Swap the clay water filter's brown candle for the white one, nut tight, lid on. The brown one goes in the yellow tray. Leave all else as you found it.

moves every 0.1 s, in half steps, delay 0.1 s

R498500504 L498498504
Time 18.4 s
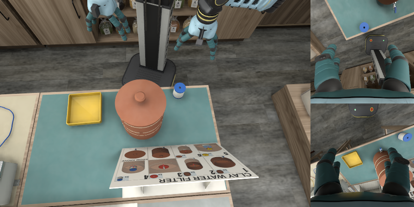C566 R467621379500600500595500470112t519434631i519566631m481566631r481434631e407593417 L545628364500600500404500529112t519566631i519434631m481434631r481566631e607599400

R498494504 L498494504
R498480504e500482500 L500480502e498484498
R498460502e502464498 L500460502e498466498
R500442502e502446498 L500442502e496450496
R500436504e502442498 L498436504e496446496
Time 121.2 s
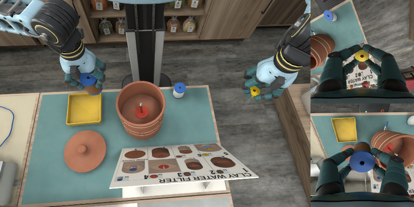C566 R454622327500600499600500506036t519474630i519526631m481525631r481475631e385577364 L580615315500600500595500468004t520508629i519488630m481487630r481511630e619575380

R410522525i502476492m502477492r502523492
R415534523i502476492m502477492r502523492
R420546521i502476492m502477492r502523492
R430560519i502476492m502477492r502523492 L499500502
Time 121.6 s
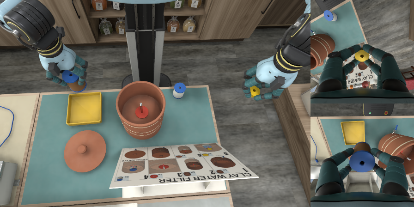C566 R439626331500600500600500506036t519474630i519526631m481525631r481475631e377575377 L580615315500600500595500468004t520508629i519488630m481487630r481511630e619575380

R443574516i502476492m502477492r502523492
R458584512i502476492m502477492r502523492
R472590509i502476492m502477492r502523492
R483592508i502476492m502477492r502523492
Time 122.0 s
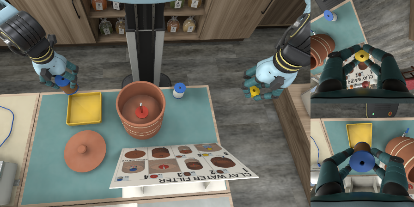C566 R431638333500600500600500506036t519474630i519526631m481525631r481475631e375575384 L580615315500600500595500468004t520508629i519488630m481487630r481511630e619575379

R492594507i503476492m503477492r503523492
R498594505i503476492m503477492r503523492
R500596504i503476492m503477492r503523492
R503596503i503476492m503477492r503523492
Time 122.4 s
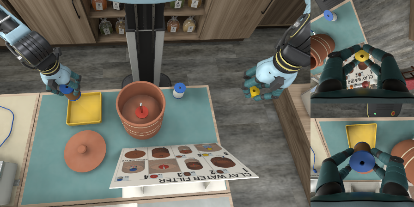C566 R429653333500600500600500506036t519474630i519526631m481525631r481475631e375579383 L580615315500600500595500468004t520508629i519488630m481487630r481511630e619575379

R504598502i503476492m503477492r503523492e513530475
R504596502i503476492m503477492r503523492
R503594503i503476492m503477492r503523492
R503584503i503476492m503477492r503523492
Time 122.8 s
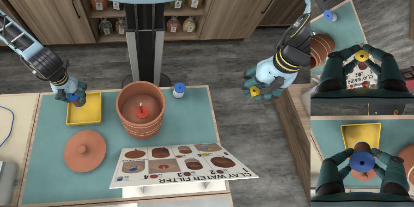C566 R429669333500600500600500506036t519474630i519526631m481525631r481475631e378584379 L580615315500600500595500468004t520508629i519488630m481487630r481511630e619575380

R503572503i503476492m503477492r503523492
R501556503i503476492m503477492r503523492
R501540503i503476492m503477492r503523492
R501524503i503476492m503477492r503523492
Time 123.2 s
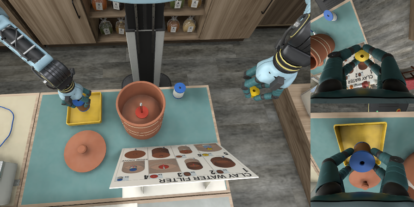C566 R429681333500600500600500506036t519474630i519526631m481525631r481475631e380588377 L580615315500600500595500468004t520508629i519488630m481487630r481511630e619575380

Ri503476492m503477492r503523492
Ri503476492m503477492r503523492
Ri503476492m503477492r503523492
Ri503476492m503477492r503523492
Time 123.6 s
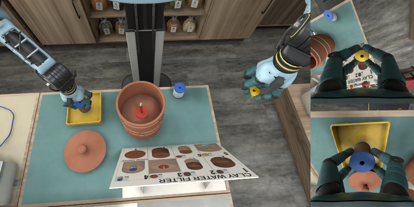C566 R429683333500600500600500506036t519474630i519526631m481525631r481475631e380589377 L580615315500600500595500468004t520508629i519488630m481487630r481511630e619575380

Ri503476492m503477492r503523492
Ri503476492m503477492r503523492
Ri503476492m503477492r503523492
R502498501t499514497i503476492m503477492r503523492
R504498502i503476492m503477492r503523492
Ri503476491m503477491r503523491
Rt499514496i503476492m503477491r503523492
Ri503476492m503477491r503523492
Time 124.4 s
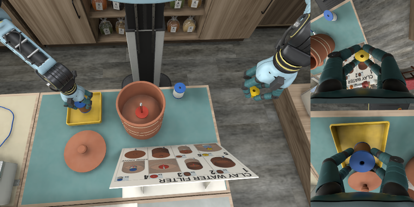C566 R430683333500600500600500506036t519474631i519526631m481525631r481475631e380589377 L580615315500600500595500468004t520508629i519488630m481487630r481511630e619575380

Ri503476492m503477492r503523492
Ri503476492m503477492r503523492
Ri503476492m503477492r503523492
R499500502i503476492m503477492r503523492
R499502502i503476492m503477492r503523492
R499506502i503476492m503477492r503523492
R500506500i503476492m503477492r503523492
R502508501i503476492m503477491r503523492
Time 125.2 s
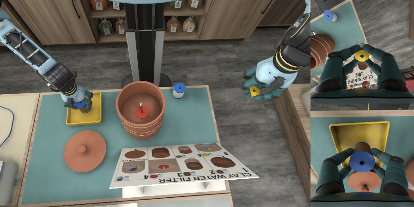C566 R430684333500600500600500506036t519474631i519526631m481525631r481475631e380589376 L580615315500600500595500468004t520508629i519488630m481487630r481511630e619575380

R502506501i503476492m503477491r503523492
R501506503i503477492m503477492r503523492
R499506502i503477492m503477492r503523492
R499508502i503476492m503477492r503523492
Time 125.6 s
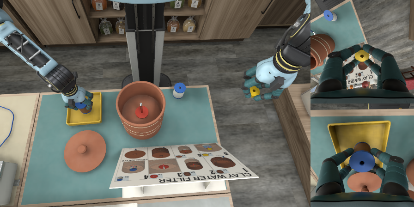C566 R430685333500600500600500506036t519474631i519526631m481525631r481475631e381590376 L580615315500600500595500468004t520508629i519488630m481487630r481511630e619575380

R499508502i503476492m503477492r503523492
R499508502i503476492m503477492r503523492
R499508502i503476492m503477492r503523492
R499508502i503476492m503477492r503523492
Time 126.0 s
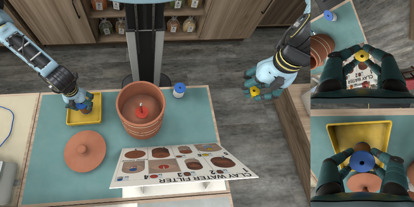C566 R430687333500600500600500506036t519474631i519526631m481525631r481475631e381591376 L580615315500600500595500468004t520508629i519488630m481487630r481511630e619575380

R499506502i503476492m503477492r503523492
R501506503i503476492m503477492r503523492
R501506503i503476492m503477492r504523492
R500508504i504476492m503477491r504523492
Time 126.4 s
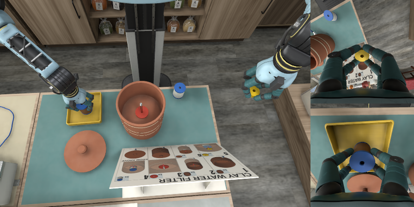C566 R430688333500600500600500506036t519474631i519526631m481525631r481475631e382591376 L580615315500600500595500468004t520508629i519488630m481487630r481511630e619575380

R499498502i504477492m504477491r504523492
Ri504477492m504477491r504523492
Ri504477492m504477492r504523492
R499498502i504476492m504477492r504523492
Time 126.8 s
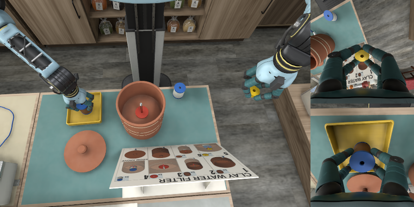C566 R430688333500600500600500506036t519474631i519526631m481525630r481475631e382591376 L580615315500600500595500468004t520508629i519488630m481487630r481511630e619575380

Ri504476492m504477492r504523492
Ri504476492m504477492r504523492
Rt499507499i502488497m502488497r502512497
Rt500501500i500501500m500501500r500501500
Rt500498500i500502500m500502500r500498500
Rt500496500i500503500m500503500r500496500
R501500503t500489500i500509500m500510500r500489500
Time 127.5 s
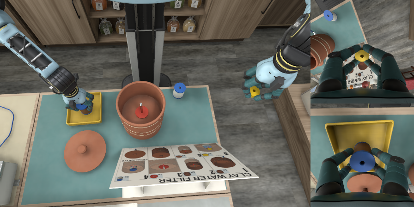C566 R429688333500600500600500506040t519472631i519529631m481528631r481473631e381591376 L580615315500600500595500468004t520508629i519488630m481487630r481511630e619575380

Rt500486500i500514500m500514500r500485500
Rt500491500i500510500r500489500
Rt500497500i500505500m500505500r500495500
Ri500501500
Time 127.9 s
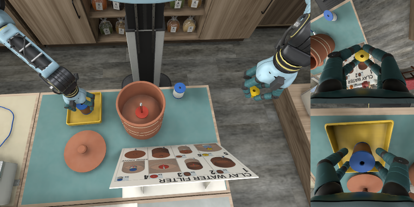C566 R430688333500600500600500506064t519460631i519540631m481540631r481460631e381591376 L580615315500600500595500468004t520508629i519488630m481487630r481511630e619575380

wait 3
R499486502
R499472502
R499450502
R498432504
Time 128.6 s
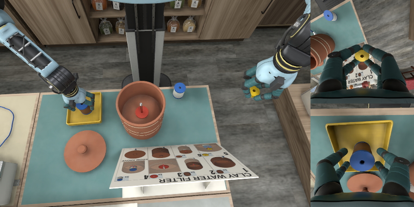C566 R430685333500600500600500506064t519460631i519540631m481540631r481460631e381590376 L580615315500600500595500468004t520508629i519488630m481487630r481511630e619575380

R499410502
R499394502
R501384503
R503378503
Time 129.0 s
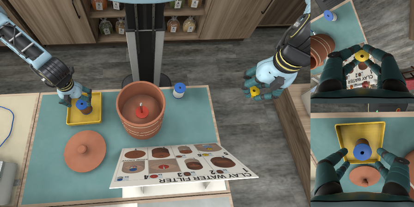C566 R429671333500600499600500506064t519460631i519540631m481540631r481460631e377583380 L580615315500600500595500468004t520508629i519488630m481487630r481511630e619575380

R511376505
R519378506
R535382509
R549388513
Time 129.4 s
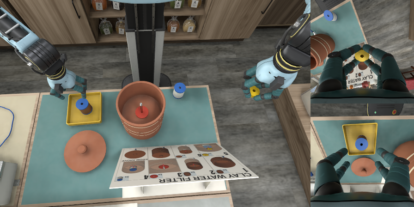C566 R431652334500600499600500506064t519460631i519540631m481540631r481460631e375578382 L580615315500600500595500468004t520508629i519488630m481487630r481511630e619575380

R567400517
R583414520
R598432522e537516422
R608448524501500498500e548522412
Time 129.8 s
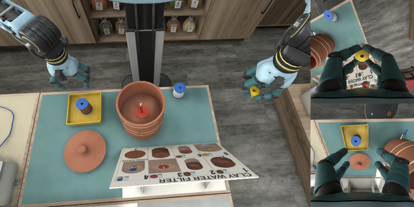C566 R442637336500600499600500506064t519460631i519540631m481540631r481460631e378579375 L580615315500600500595500468004t520508629i519488630m481487630r481511630e619575379

R616466525e561524402
R621478528
R623486529
R621492528
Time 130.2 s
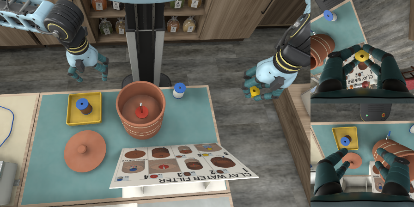C566 R460631339500600500600500506064t519460631i519540631m481540631r481460631e389583360 L580615315500600500595500468004t520508629i519488630m481487630r481511630e619575380

R620494530
R620496530
R620496530
R621494528
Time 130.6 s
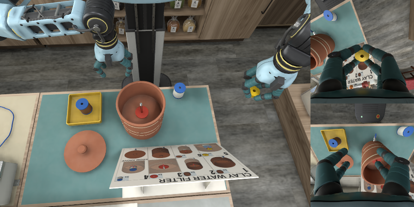C566 R479630344500600500600500506064t519460631i519540631m481540631r481460631e406587346 L580615315500600500595500468004t520508629i519488630m481487630r481511630e619575380

R622494526e624492444
R621494528e625474451
R619496527
R619498527
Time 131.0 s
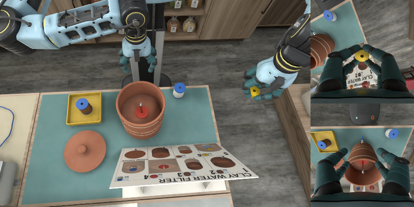C566 R499630347499600500600501506064t519460631i519540631m481540631r481460631e427586338 L580615315500600500595500468004t520508629i519488630m481487630r481511630e619575380

R617500528
R616506530
R615520527
R611536526
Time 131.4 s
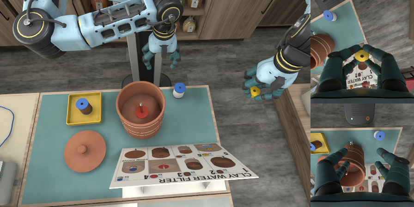C566 R517630352499600500600501506064t519460631i519540631m481540631r481460631e446585337 L581615315500600500595500468004t520508629i519488630m481487630r481511630e619575380

R600558521
R586578519
R566596514
R546608510
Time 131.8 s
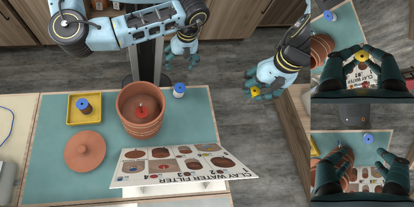C566 R534639355499600500600501506064t519460631i519540631m481540631r481460631e460589341 L581615315500600500595500468004t520508629i519488630m481487630r481511630e619575379

R526616505
R514618502
R504610500
R500598500
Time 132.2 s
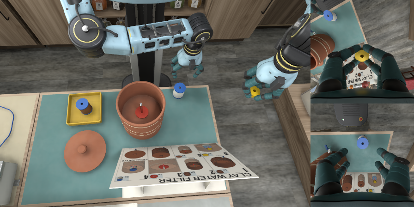C566 R539657356499600500600501506064t519460631i519540631m481540631r481460631e464597345 L580615315500600500595500468004t520508629i519488630m481487630r481511630e619575379

R496578500
R495558502
R495536502
hold
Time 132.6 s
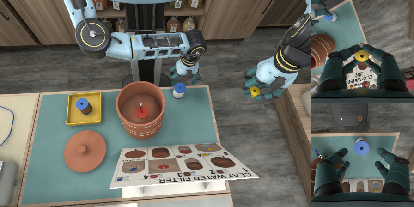C566 R539669356500600500600500506064t519460631i519540631m481540631r481460631e464601347 L581615315500600500595500468004t520508629i519488630m481487630r481511630e619575379

hold
hold
hold
hold
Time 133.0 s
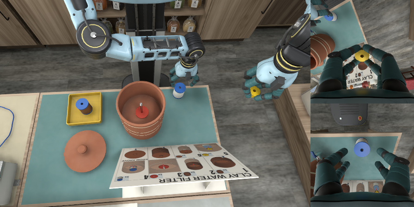C566 R539671356500600500600500506064t519460631i519540631m481540631r481460631e464601347 L581615315500600500595500468004t520508629i519488630m481487630r481511630e619575379

hold
hold
R495498502
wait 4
R497506501i500499500
R497516501t500501500i500498500m500498500r500502500
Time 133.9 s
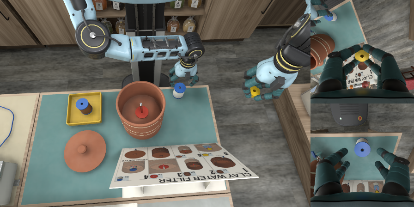C566 R538671356500600500600500506064t519460631i519540631m481540631r481460631e464602347 L580615315500600500595500468004t520508629i519488630m481487630r481511630e619575379

R497526501i500499500m500499500r500501500
R497536501i500499500m500499500
R497540501t500501500m500499500r500501500
R497544501i500499500
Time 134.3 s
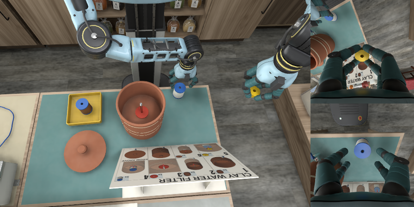C566 R538675356500600500600500506062t519461631i519539631m481539631r481461631e464604349 L581615315500600500595500468004t520508629i519488630m481487630r481511630e619575379

R497544501t500504500i500493500m500493500r500507500
R497544501t500501500i500499500m500499500r500501500
R498544499
R498544499499500502500i500501500m500501500r500499500
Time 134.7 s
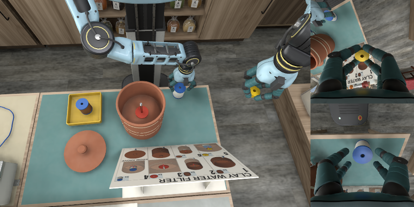C566 R538682355500600500600500506057t519463631i519536631m481536631r481464631e465606351 L581615315500600500595500468004t520508629i519488630m481487630r481511630e619575379

R498536499
R497528501
hold
hold
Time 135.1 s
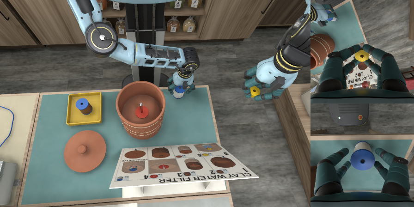C566 R538688355499600500600501506058t519462631i519537631m481537631r481463631e467608353 L581615315500600500595500468004t520508629i519488630m481487630r481511630e619575379

hold
Rt500505500i500495500m500495500r500505500
R498500504
Rt500505500i500495500m500495500r500505500
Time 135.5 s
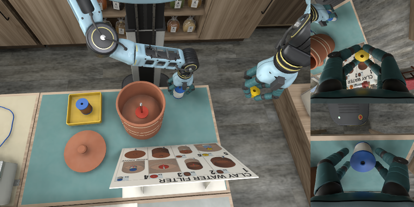C566 R538689355499600500600501506054t519465631i519535631m481535631r481465631e467608353 L580615315500600500595500468004t520508629i519488630m481487630r481511630e619575379

Rt500505500i500495500m500495500r500505500
Rt500505500i500495500m500495500r500505500
Rt500505500i500495500m500495500r500505500
Rt500505500i500495500m500495500r500505500
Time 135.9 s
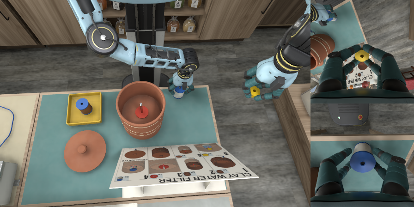C566 R539689355499600500600501506043t519471631i519530631m481530631r481471631e467608353 L581615315500600500595500468004t520508629i519488630m481487630r481511630e619575379

Rt500505500i500499500m500499500r500505500
Rt500503499i500495499m500494499r500506499
Rt500509497i500484496m500484496r500515496
Rt500514495i500475492m500475492r500523492
Rt500515495i500475491m500474491r500525491
R497498501m500476492
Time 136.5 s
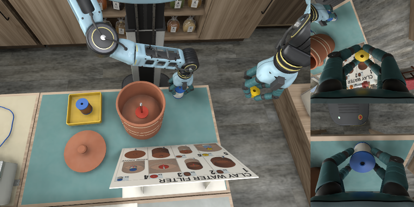C566 R538689355499600500600501506035t519475630i519526631m481526631r481475631e467608353 L581615315500600500595500468004t520508629i519488630m481487630r481511630e619575379

Ri500476492
hold
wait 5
R499488502
R499476502
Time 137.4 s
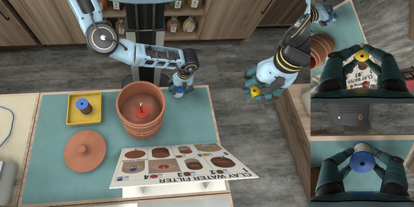C566 R538689355499600500600501506034t519475630i519526631m481526631r481475631e467608353 L581615315500600500595500468004t520508629i519488630m481487630r481511630e619575379

R497460501
R497446501
R497428501
R498416504
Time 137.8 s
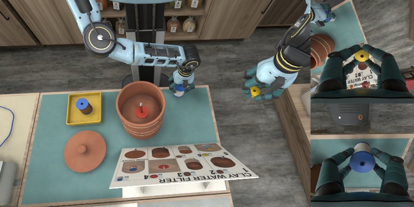C566 R538682355499600500600501506034t519475630i519526631m481526631r481475631e465606351 L581615315500600500595500468004t520508629i519488630m481487630r481511630e619575379

R498406504e491462472
R497404503500500500500e493460473
R498402504e495460476
R498402504e498460479
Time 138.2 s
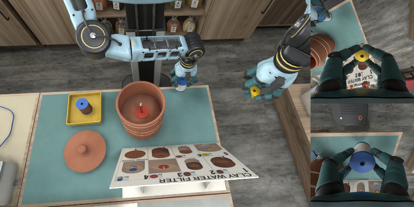C566 R538667355500600499600500506034t519476630i519526631m481526631r481475631e463600346 L581615315500600500595500468004t520508629i519488630m481487630r481511630e619575379

R498400504
R499400502
R497402501
R497402501
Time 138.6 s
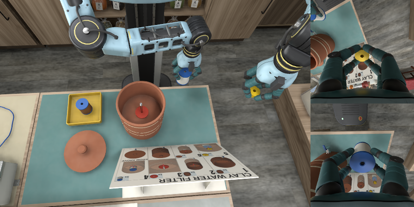C566 R539651355500600500600500506034t519476630i519526631m481526631r481475631e463594344 L581615315500600500595500468004t520508629i519488630m481487630r481511630e619575379

R494402499
R490402498
R484404493
R476408485e488460484
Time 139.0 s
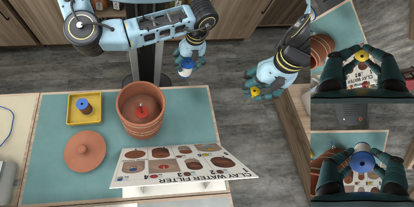C566 R538636355500600500600500506034t519476630i519526631m481526631r481475631e463589341 L581615315500600500595500468004t520508629i519488630m481487630r481511630e619575380

R466418474e473444477
R455428464e459444475
R444442453e447452476
R436454447
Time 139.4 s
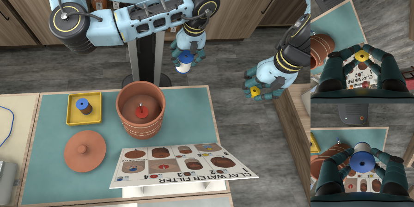C566 R532624350500600499600500506034t519476630i519526631m481526631r481475631e457581338 L581615315500600500595500468004t520508629i519488630m481487630r481511630e619575379

R429470442
R426482441
R425490438
R425494438t499513496i501476492m501476491r501524491
